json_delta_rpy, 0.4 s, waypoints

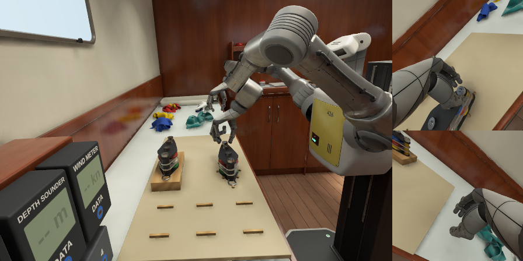R 501 -423 975, 0 0 -100, 100 0 0, 35, tips 14 25 134, 26 76 135, 7 76 135, -11 44 71. L 502 -70 921, -1 -1 -100, -95 30 1, 30, tips 15 -27 134, 26 -73 135, 7 -73 135, -11 -45 63. Base. Camera 592 819 1269, 3 -95 -32, -100 -1 -6

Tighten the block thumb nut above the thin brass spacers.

{"right": {"position": {"x": -0.3, "y": -0.9, "z": -0.3}, "rotation": {"roll": 0.1, "pitch": 0.0, "yaw": 0.0}, "thumb": {"thumb_x": 0.0, "thumb_y": -0.2, "thumb_z": -0.1}, "index": {"index_x": 0.0, "index_y": 0.5, "index_z": 0.2}, "middle": {"middle_x": 0.1, "middle_y": 0.0, "middle_z": 0.4}, "ring": {"ring_x": 0.0, "ring_y": 0.0, "ring_z": -0.4}}, "left": {"position": {"x": 0.1, "y": 0.0, "z": -0.3}, "rotation": {"roll": 0.5, "pitch": -0.6, "yaw": 38.0}, "thumb": {"thumb_x": -0.2, "thumb_y": -0.1, "thumb_z": 0.2}, "index": {"index_x": 0.0, "index_y": -0.7, "index_z": 0.0}, "middle": {"middle_x": 0.0, "middle_y": -0.7, "middle_z": 0.0}, "ring": {"ring_x": 0.0, "ring_y": 1.1, "ring_z": 7.8}}, "base": {"forward": -0.1, "left": -0.1, "turn_left": 0.0}}
